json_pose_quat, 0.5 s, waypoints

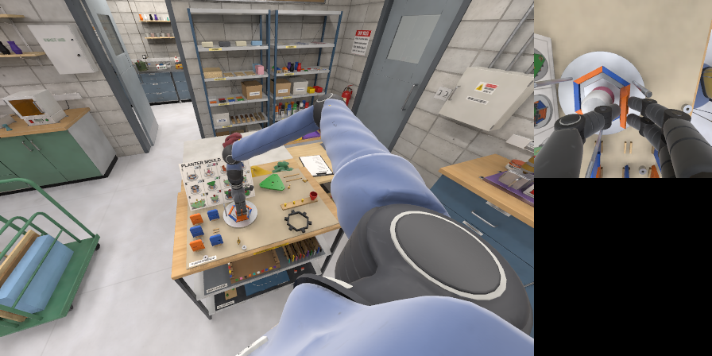R 704 -381 967, -3 1 -100, -91 41 4, 9, tips 0 -15 176, 15 16 178, -15 17 178. Base. Camera 121 -65 1760, 57 -50 -65, -66 -75 0
{"arm": {"position": [0.704, -0.381, 0.967], "rotation": [0.010, 0.545, -0.838, -0.015], "gripper": 0.009, "thumb": [0.000, -0.015, 0.176], "index": [0.015, 0.016, 0.178], "middle": [-0.015, 0.017, 0.178]}, "base": [0.000, 0.000, 0.000]}

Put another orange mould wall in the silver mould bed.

{"arm": {"position": [0.710, -0.372, 1.024], "rotation": [0.012, 0.545, -0.838, -0.014], "gripper": 0.011, "thumb": [0.000, -0.018, 0.176], "index": [0.015, 0.017, 0.178], "middle": [-0.015, 0.018, 0.178]}}
